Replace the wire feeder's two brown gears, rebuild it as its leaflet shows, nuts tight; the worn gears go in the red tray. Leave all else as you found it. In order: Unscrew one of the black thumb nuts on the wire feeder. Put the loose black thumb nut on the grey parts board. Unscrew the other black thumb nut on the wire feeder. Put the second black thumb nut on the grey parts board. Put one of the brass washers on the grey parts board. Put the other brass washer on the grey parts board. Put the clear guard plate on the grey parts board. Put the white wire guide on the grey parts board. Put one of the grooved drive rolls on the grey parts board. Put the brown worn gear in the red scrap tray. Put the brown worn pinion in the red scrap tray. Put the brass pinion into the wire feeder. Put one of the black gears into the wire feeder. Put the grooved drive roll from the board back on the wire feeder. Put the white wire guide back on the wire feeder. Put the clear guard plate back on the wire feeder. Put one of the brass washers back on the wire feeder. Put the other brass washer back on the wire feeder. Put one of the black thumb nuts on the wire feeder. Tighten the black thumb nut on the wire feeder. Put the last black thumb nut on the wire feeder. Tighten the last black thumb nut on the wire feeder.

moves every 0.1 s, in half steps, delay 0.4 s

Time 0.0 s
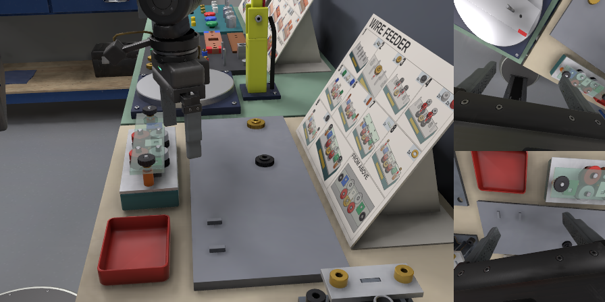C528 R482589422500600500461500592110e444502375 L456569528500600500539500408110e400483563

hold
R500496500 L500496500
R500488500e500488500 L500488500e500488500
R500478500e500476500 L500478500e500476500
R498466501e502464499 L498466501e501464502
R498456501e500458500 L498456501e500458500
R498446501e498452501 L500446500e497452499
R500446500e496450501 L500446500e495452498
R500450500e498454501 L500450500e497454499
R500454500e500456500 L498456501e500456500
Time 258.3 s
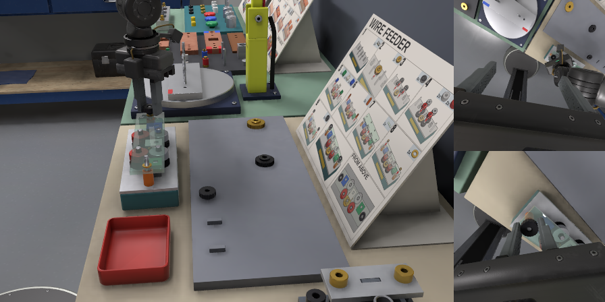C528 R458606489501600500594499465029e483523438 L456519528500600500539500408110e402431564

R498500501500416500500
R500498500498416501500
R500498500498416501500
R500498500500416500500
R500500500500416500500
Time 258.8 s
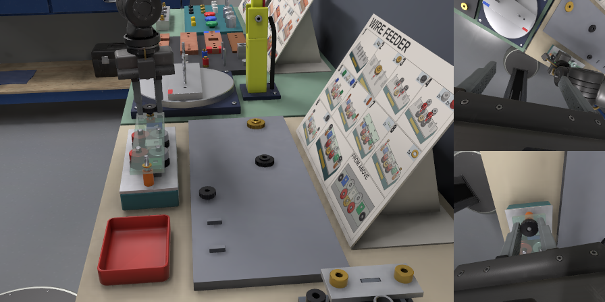C528 R458606489501600501592499538029e484522438 L456519528500600500539500408110e402431564

R500500500500416500500
R500500500500414500500
R500500500500430500500
R500500500499462498500
hold
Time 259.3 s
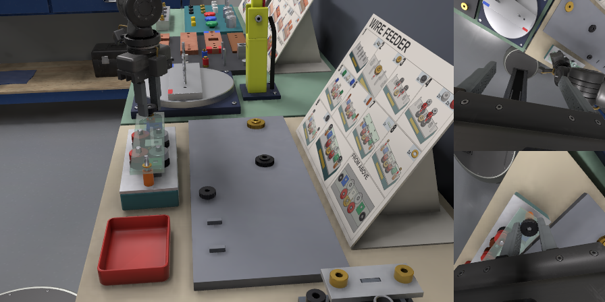C528 R458606489500600500542500591029e484520438 L456519528500600500539500408110e402431564

R500500500500498500500
hold
hold
hold
hold
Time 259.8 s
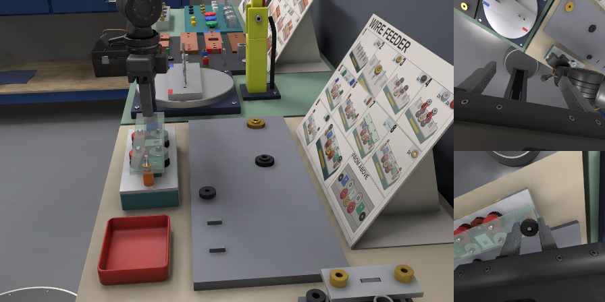C528 R458606489500600500503500600029e484520438 L456519528500600500539500408110e402431564

R500498500e501490502
hold
R500500500
hold
hold
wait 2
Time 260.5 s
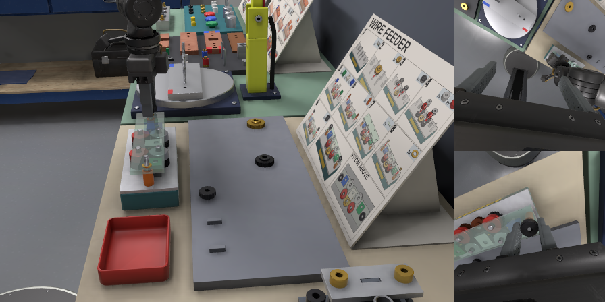C528 R458606489500600500503500600029e484519438 L456519528500600500539500408110e403430564

hold
hold
hold
hold
hold
hold
hold
hold
hold
hold
hold
hold
R500500500500500500516
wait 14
Re501492504
hold
Re501486504
hold
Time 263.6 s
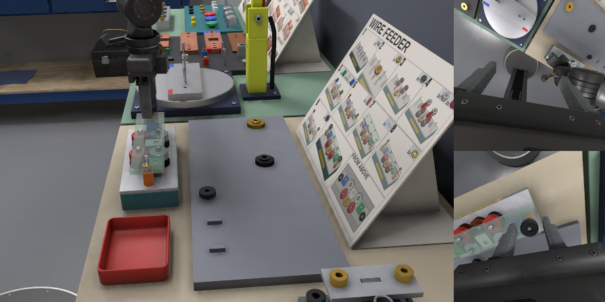C528 R458606489500600500503500600045e484519438 L456519528500600500539500408110e403430564

Re501488504
hold
R500498500
hold
hold
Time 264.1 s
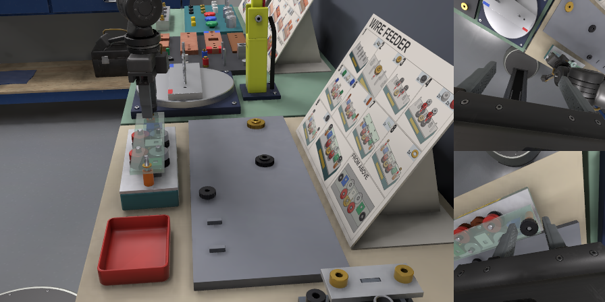C528 R458606489500600500503500600045e484516439 L456519528500600500539500408110e403430565

hold
R500500500500514500500
R500500500500538500500
R500500500500558500500
R500500500500564500500
R498500501500566500500
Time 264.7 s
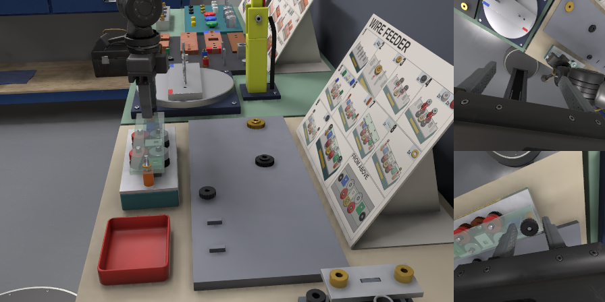C528 R458606489500600500507500600045e484516439 L456519528500600500539500408110e403430564

R498500501502566499500
R500500500502566499500
R502500499500564500500
R500500500500564500500
R500500500500564500500
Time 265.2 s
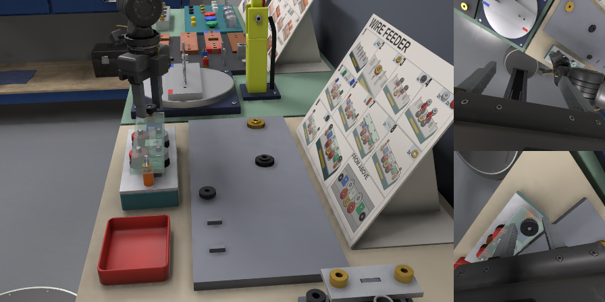C528 R458606489500600501558499581045e484518439 L456519528500600500539500408110e403430564

R500500500500566500500
R500500500500566500500
R500500500500566500500
R500498500500564500500
R500498500502564499500
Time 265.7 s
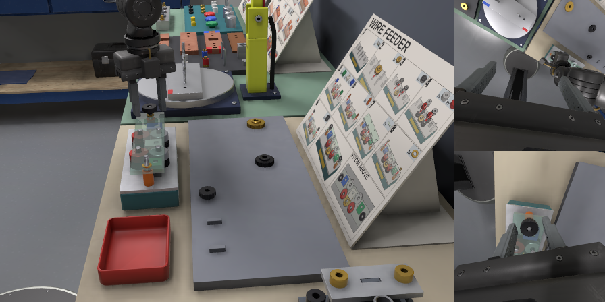C528 R458606489501600500593499537045e484519438 L456519528500600500539500408110e403430564

R500500500502564499500
R500502500500566500500
R498500501500566500500
R498500501500564500500
R500500500500564500500
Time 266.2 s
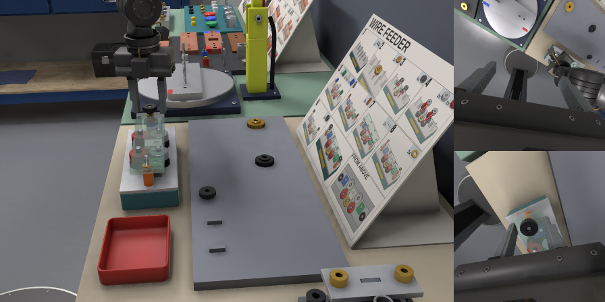C528 R458606489501600501598499479045e483521437 L456519528500600500539500408110e403430564

R500500500500566500500
R500498500500566500500
R500500500500564500500
R500500500500564500500
R500500500500566500500
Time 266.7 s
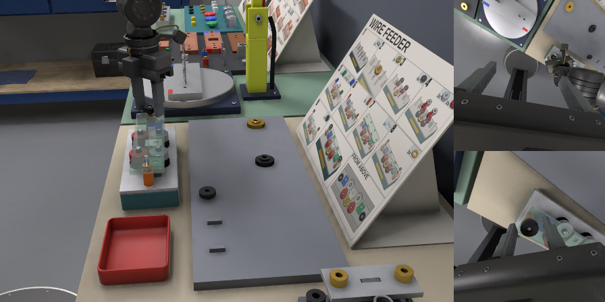C528 R458606489501600500570499429045e483523437 L456519528500600500539500408110e403430564

R500500500500566500500
R498500501500566500500
R498500501500552500500
hold
R500500500500506500500
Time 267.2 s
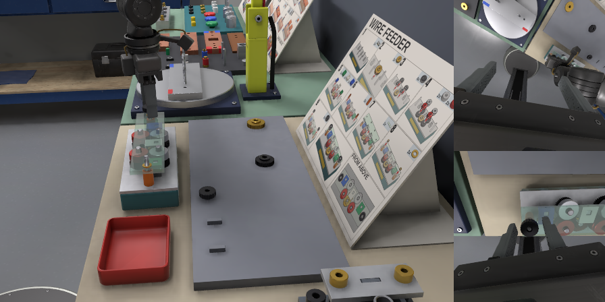C528 R458606489501600500520500402045e483524437 L456519528500600500539500408110e403430564

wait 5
R500498500500500500497
hold
hold
R500500500500500500497
hold
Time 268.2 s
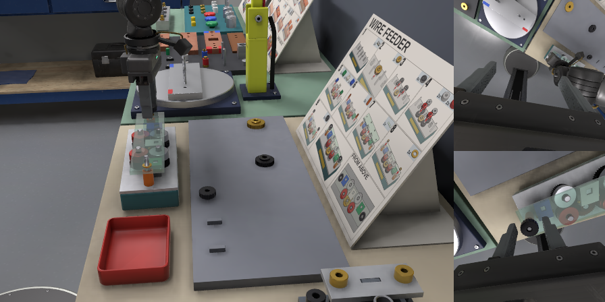C528 R458606489501600500497500400045e483525437 L456519528500600500539500408110e403430564

R500500500500500500497
hold
R497500499500500500497
hold
R500500500500500500497
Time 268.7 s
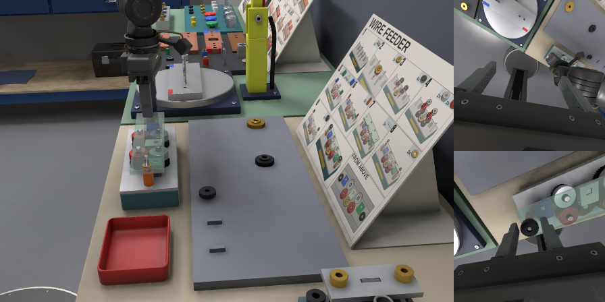C528 R458606489501600500497500400036e483525437 L456519528500600500539500408110e403430564

hold
R500500500500500500497
hold
R500500500500500500497
hold
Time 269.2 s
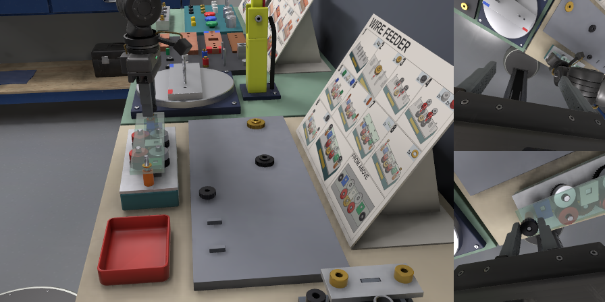C528 R458606489501600500497500400029e483525437 L456519528500600500539500408110e403430564

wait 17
R500500500500482500500
R500500500499450498500
R500500500499426498500
R500500500500416500500
R500500500498416501500
R500500500498416501500
R500500500500416500500
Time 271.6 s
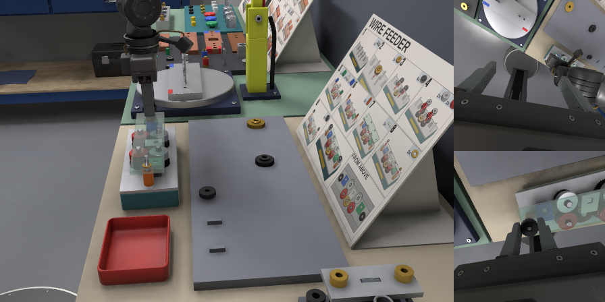C528 R458606489502600500526499403029e483524438 L456519528500600500539500408110e403430564

R500500500500416500500
R500500500500416500500
R500500500500416500500
R500500500500416500500
R500500500498416501500
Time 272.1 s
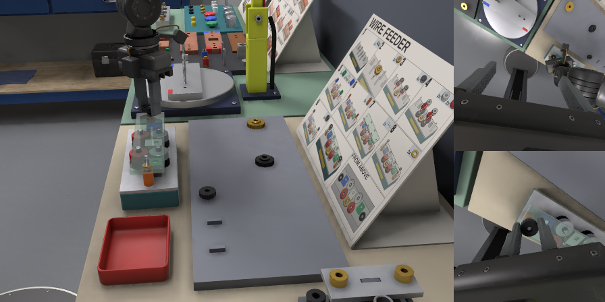C528 R458606489501600500585499447029e483523437 L456519528500600500539500408110e403430564

R500500500497416499500
R500500500499416498500
R500500500500416500500
R500500500500416500500
R500500500500416500500
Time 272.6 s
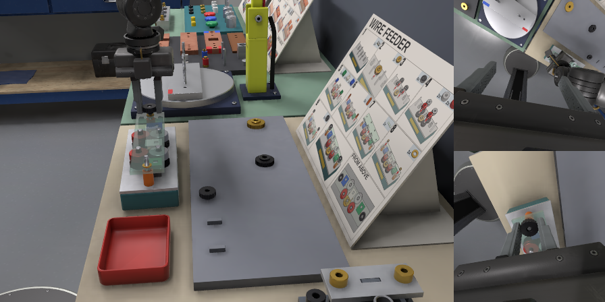C528 R458606489501600500598499519029e483522438 L456519528500600500539500408110e403430564

R500500500500416500500
R500500500500416500500
R500500500498416501500
R500500500498416501500
R500500500500434500500
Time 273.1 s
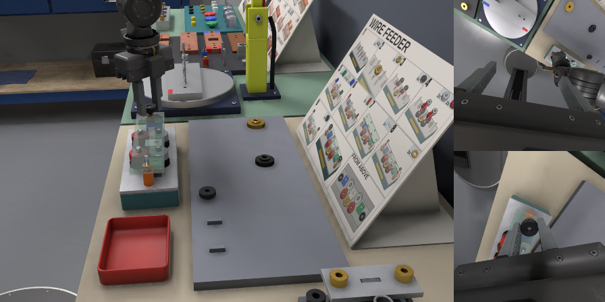C528 R458606489501600501559499581029e484521438 L456519528500600500539500408110e403430564

R500500500500466500500
hold
hold
hold
hold
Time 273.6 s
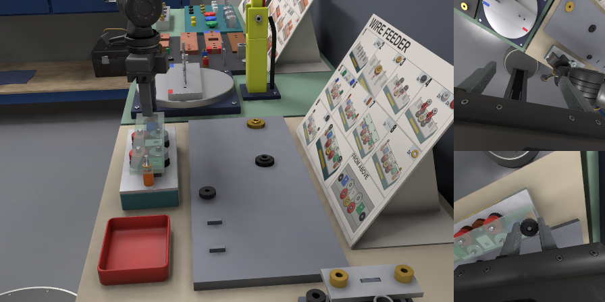C528 R458606489500600501504499600029e484520438 L456519528500600500539500408110e403430564

R500498500e501490504
hold
R500500500
hold
hold
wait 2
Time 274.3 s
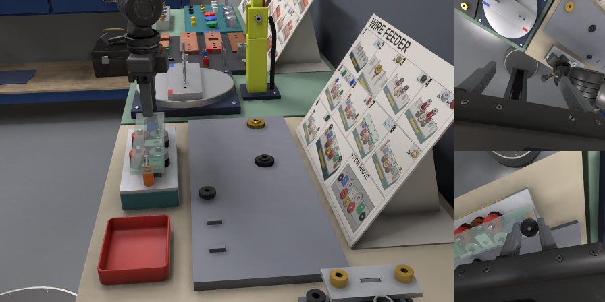C528 R458606489500600500504500600029e484518438 L456519528500600500539500408110e403430565

hold
hold
hold
hold
hold
hold
hold
hold
hold
hold
hold
hold
R500500500500500500516
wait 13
R500500500500512500500
R500500500500536500500
R500500500500556500500
R500500500500564500500
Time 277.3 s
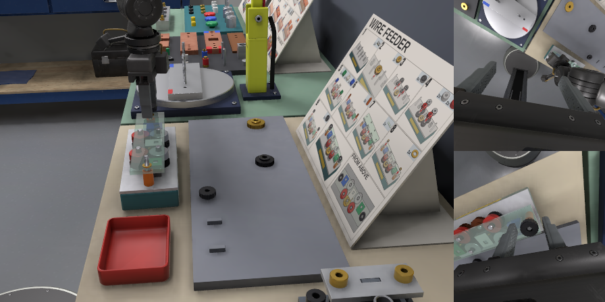C528 R458606489500600500504500600045e484518438 L456519528500600500539500408110e403430565

R500500500500566500500
R500500500502566499500
R500498500502566499500
R500498500500564500500
R498500501500564500500
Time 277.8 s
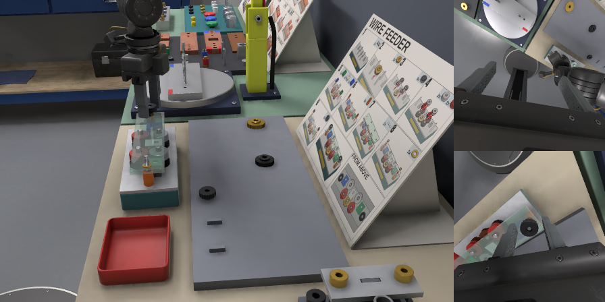C528 R458606489500600500542500591045e484520438 L456519528500600500539500408110e403430565

R498502501500566500500
R500500500500566500500
R500498500500566500500
R500500500500564500500
R499500498500564500500
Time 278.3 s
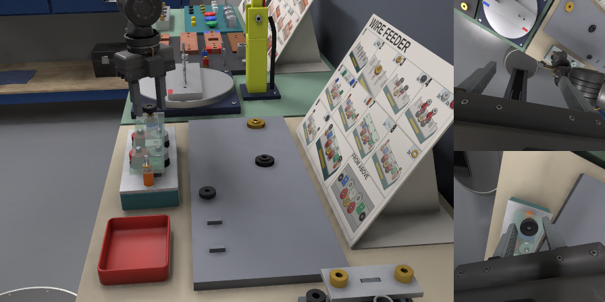C528 R458606489501600501585499553045e483522437 L456519528500600500539500408110e403430565

R500500500500564500500
R500500500500566500500
R500500500500566500500
R500500500502566499500
R500500500502564499500
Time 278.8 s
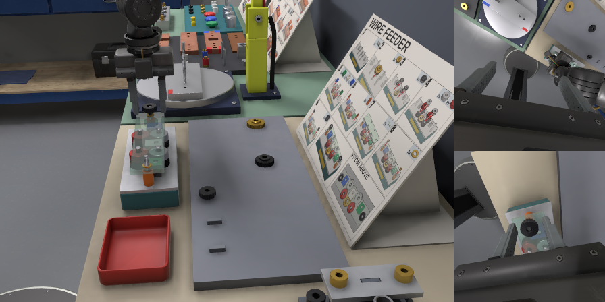C528 R458606489501600500600499498045e483523437 L456519528500600500539500408110e403430565

R499500498500564500500
R500498500500564500500
R498500501500566500500
R498500501500566500500
R500500500500566500500
